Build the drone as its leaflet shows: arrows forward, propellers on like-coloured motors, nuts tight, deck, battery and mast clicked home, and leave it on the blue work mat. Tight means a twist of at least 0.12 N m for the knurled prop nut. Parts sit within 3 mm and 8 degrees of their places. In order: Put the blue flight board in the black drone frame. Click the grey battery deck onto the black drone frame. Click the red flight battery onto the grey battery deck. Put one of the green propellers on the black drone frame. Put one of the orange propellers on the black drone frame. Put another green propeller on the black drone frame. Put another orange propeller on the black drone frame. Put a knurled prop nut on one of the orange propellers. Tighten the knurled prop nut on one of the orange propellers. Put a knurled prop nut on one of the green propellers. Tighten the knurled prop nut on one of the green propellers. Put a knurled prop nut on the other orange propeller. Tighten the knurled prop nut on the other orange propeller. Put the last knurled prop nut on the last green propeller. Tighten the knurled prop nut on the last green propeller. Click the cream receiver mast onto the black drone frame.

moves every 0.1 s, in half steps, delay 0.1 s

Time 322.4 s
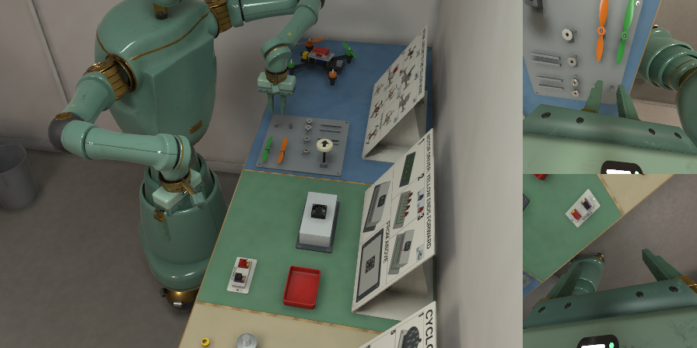C543 R441732462500600501441501420110e377687494 L497757598496600500403496522026e528692657

L465530418
L476550444
L488564474
L498558492
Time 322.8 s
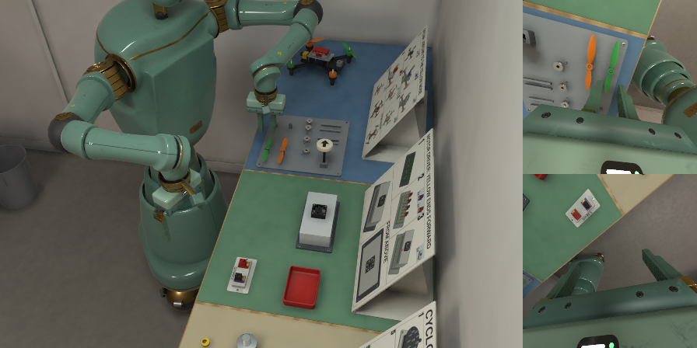C543 R440732461500600501441501420110e377687494 L491765584497600500402497520026e525698642

L501542498
L500522500
L500506500
hold
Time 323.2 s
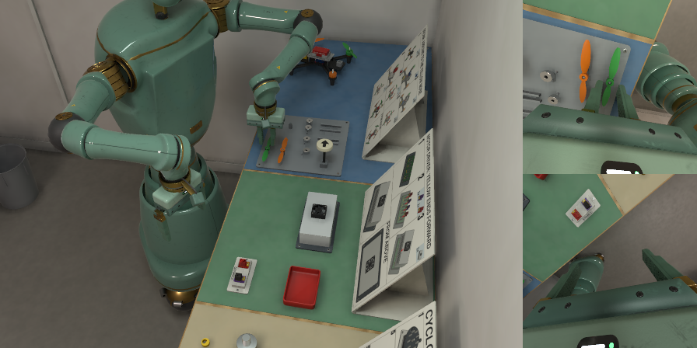C543 R441732462500600501441501420110e377687494 L490773583497600500402497520026e525702642

hold
L500510500
L499522502500498500497
L501526503
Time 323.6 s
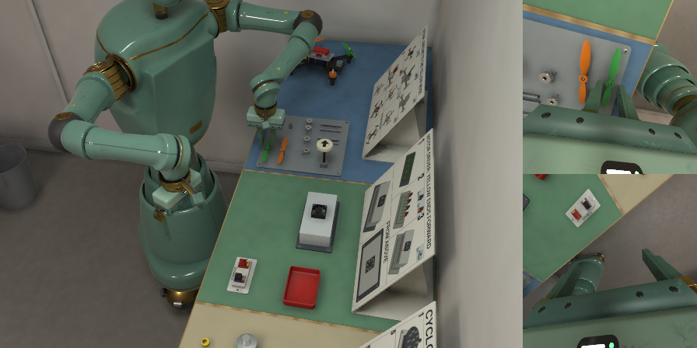C543 R441732462500600501441501420110e377687494 L491775583497600499402497519024e525704642

L499522502
L499512502
L499504502
hold
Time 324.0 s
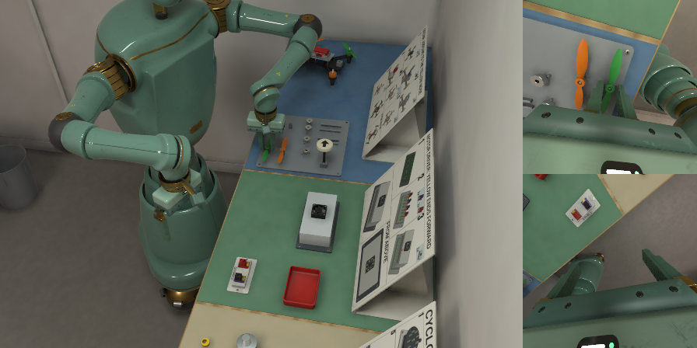C543 R441732462500600501441501420110e377687494 L491779583497600499402497519023e525706641

L500500500498500499494
L500498500
hold
L499498502500500500494
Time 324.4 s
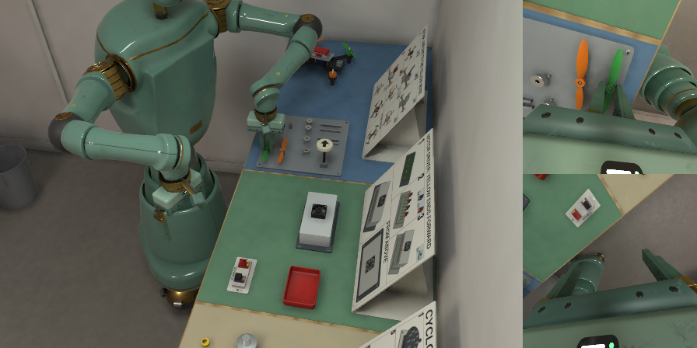C543 R441732462500600501441501420110e377687494 L491779583497600499402498519017e525706642

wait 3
L500500500500500500494
hold
hold
L499484502
L499464502
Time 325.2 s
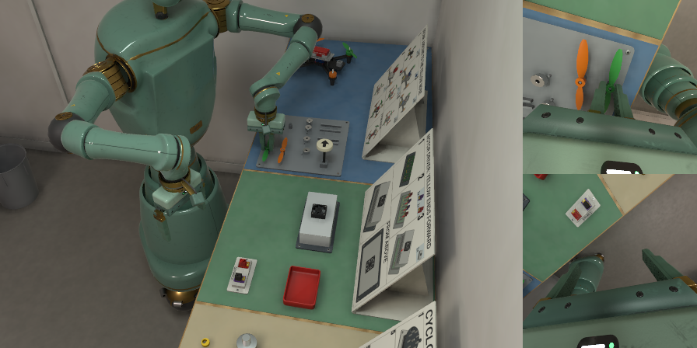C543 R441732462500600501441501420110e377687494 L491778583497600499402497519015e525705642

L499444502
L502430508
L514430530502498501500
L527438555502494501500
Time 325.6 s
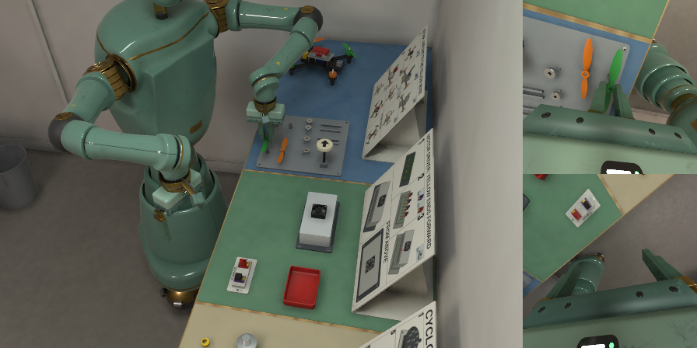C543 R441732461500600501441501420110e377687494 L491768584497600498402498519015e526698643

L537460576500490500500
L541478588500486500500
L542490594502486501500
L543492592503486499500
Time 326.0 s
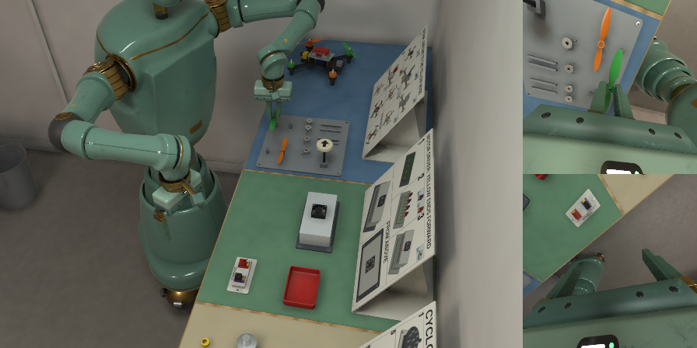C543 R441732462500600501441501419110e377687494 L499758601497600497401497511015e529691667

L543492592503486499500
L542490594502486501500
L542492594502486501500
L544492595503484499500
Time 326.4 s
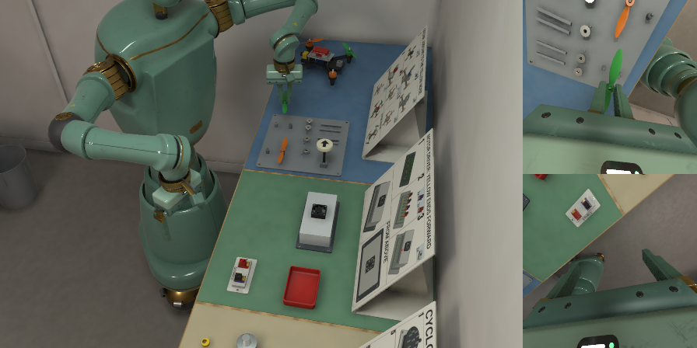C543 R441732462500600501441501420110e377687494 L508756621497600497400497501015e525693692

L542494594503486499500
L541494595503486499500
L533492597503486499500
L525492599501486498500
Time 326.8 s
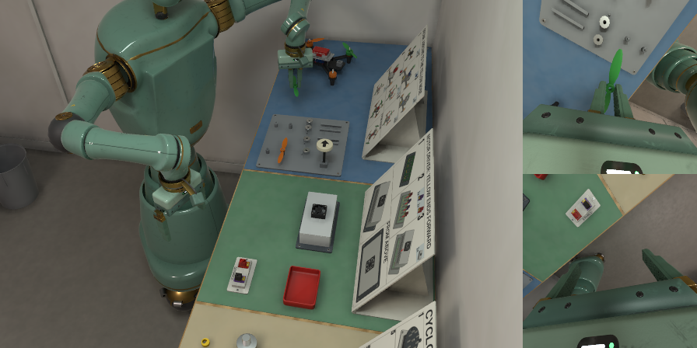C543 R441732462500600501441501420110e377687494 L516755638497600497400497491015e517696709

L514496601500484500500
L502498604502484501500
L494500603503486499500
L489500602503486499500
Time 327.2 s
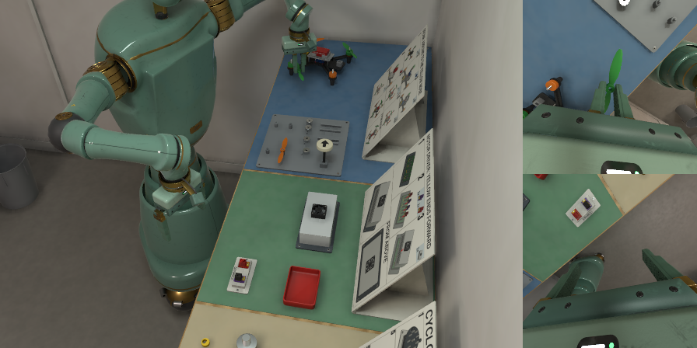C543 R441732462500600501441501420110e377687494 L519753662498600497402497479015e495706732

L486500603502486501500e401538551
L486500603502486501500e399536542
L486504603503490499500e399532532
L485510597e401532525
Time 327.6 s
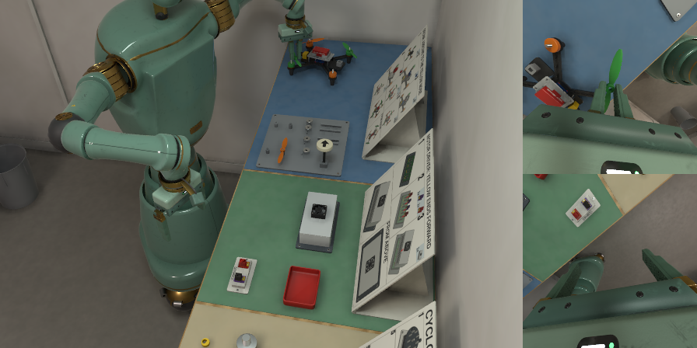C543 R441732462500600501441501420110e377687494 L516753684498600496405497470015e473714741

L487528580e424538508
L492546557e442542501
L496548528e467536496
L498540511e482528495
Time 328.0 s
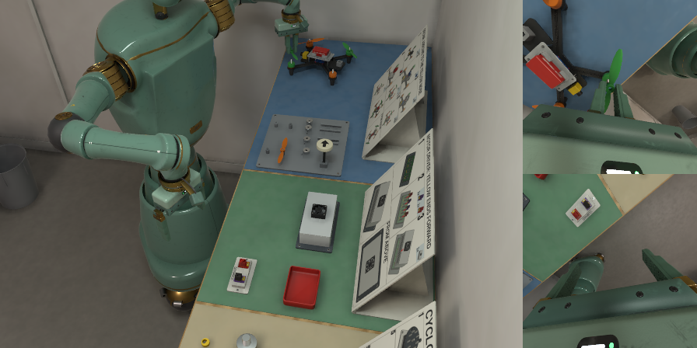C543 R440732462500600501441501420110e377687494 L513761698498600497405497469015e460722742

L499522502e495512497
Le498504499
hold
hold
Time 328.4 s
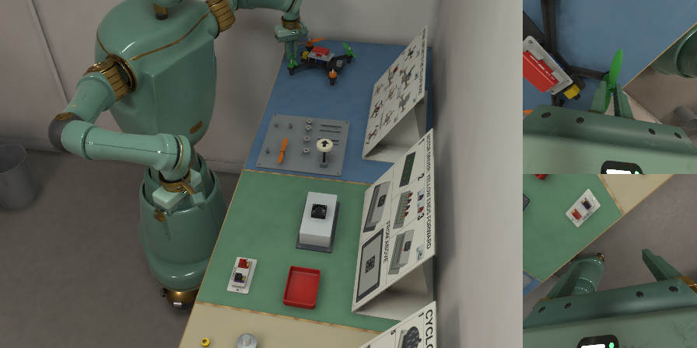C543 R441732462500600501441501419110e377687494 L513765699498600497405498469015e459724742

L499502502
L500504504
L500506504
L499506502
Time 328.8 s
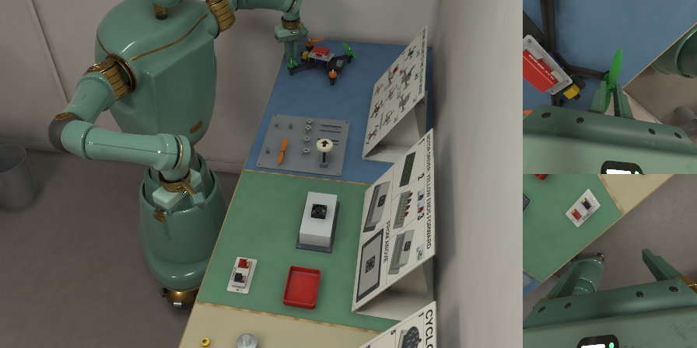C543 R441732462500600501441501420110e377687494 L513765699498600497405497469015e458725742

L500506500
L500508500
L500508500
L499506502
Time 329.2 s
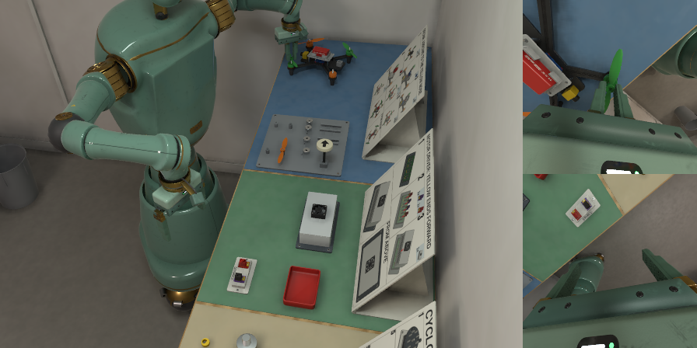C543 R441732462500600501441501420110e377687494 L513767699498600497405497469015e458726742

L499504502
hold
hold
hold
L500502500
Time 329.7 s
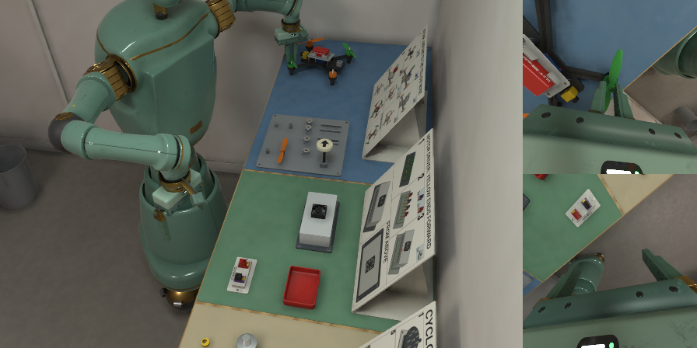C543 R441732462500600501441501420110e377687494 L513768699498600497405498469015e458726741

L500506500e502506497
L500508500e503508495
L500510500e498512496
L500508500
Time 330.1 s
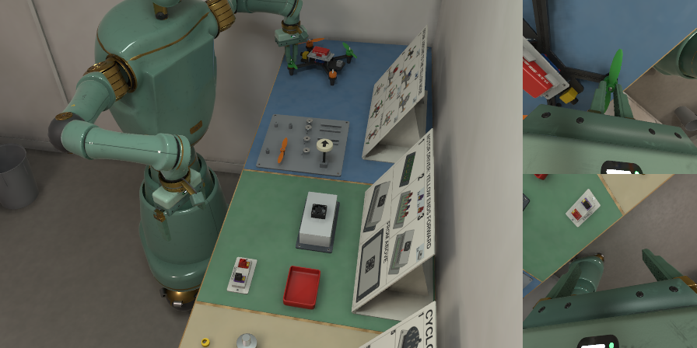C543 R441732462500600501441501420110e377687494 L513769699498600497405497469015e458727741

L500506500
L498504499
L498504499
hold
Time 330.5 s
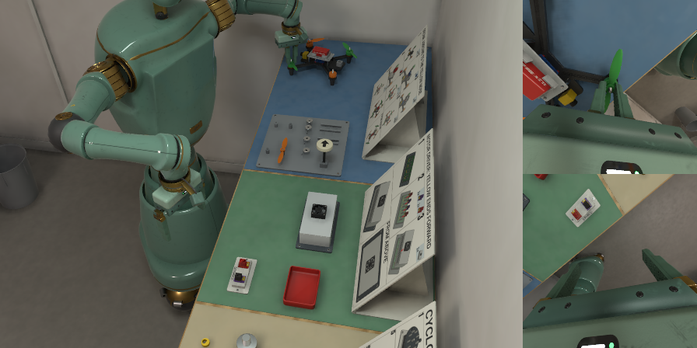C543 R440732462500600501441501420110e377687494 L513770699499600498405498469015e458728741

hold
L499502502499500502515
L499500502499500502511
hold
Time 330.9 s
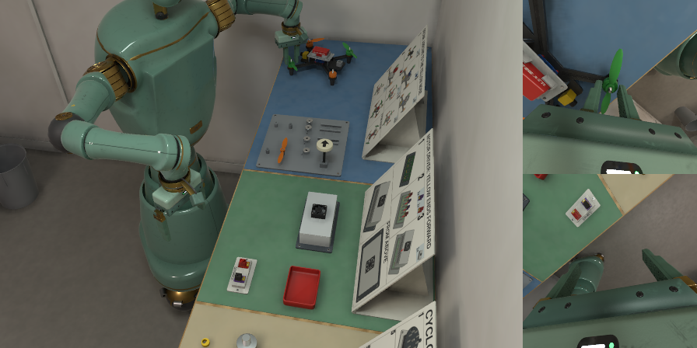C543 R441732462500600501441501420110e377687494 L513771699498600497405497469026e457728741

L500498500
L500490500
L498480499
L497470501e508484503
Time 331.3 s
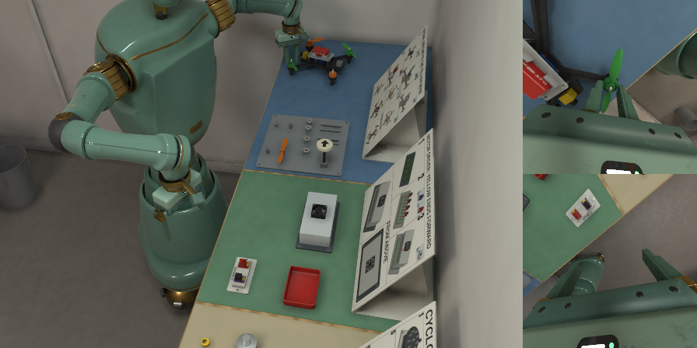C543 R441732462500600501441501420110e377687494 L513769699498600497405497469026e458728741

L499464502
L500466500
L500472500
L500484500
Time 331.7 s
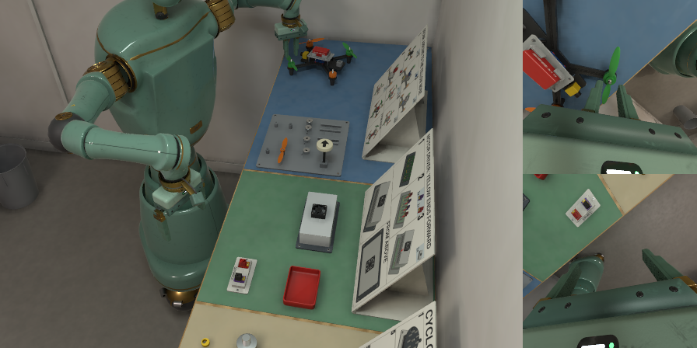C543 R441732462500600501441501420110e377687494 L513761699498600497405497469026e459722742

L500494500
hold
hold
L500490493
L503480481
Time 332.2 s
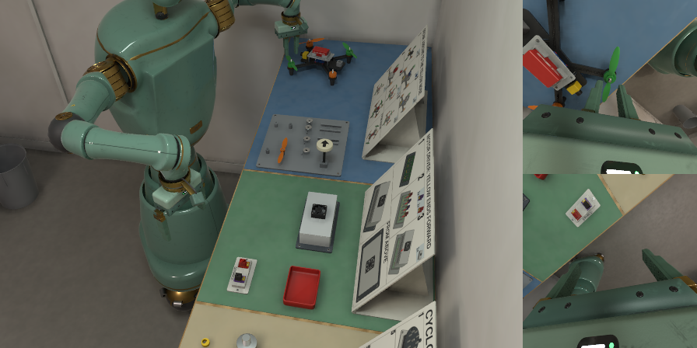C543 R441732462500600501441501420110e377687494 L513761699498600497405497469026e460721743

L504482457500502500500e542480498
L506488435500506500500e566478490
L508494417500510500500e586474481
L509500408500512500500e597470472
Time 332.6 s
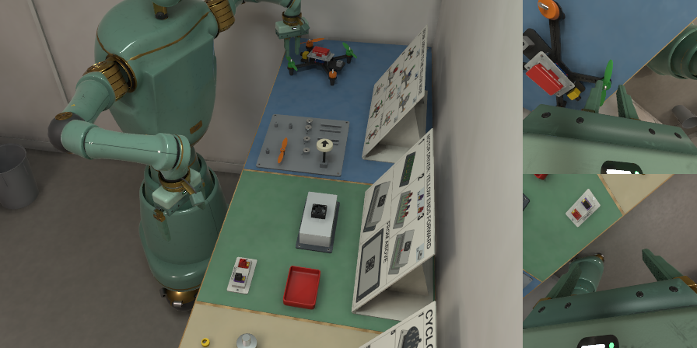C543 R440732462500600501441501420110e377687494 L515757688498600498404497471026e474715741

L509502404500514500500e602466463
L509500401498514499500e601464453
L509500401498514499500
L508498403497514501500
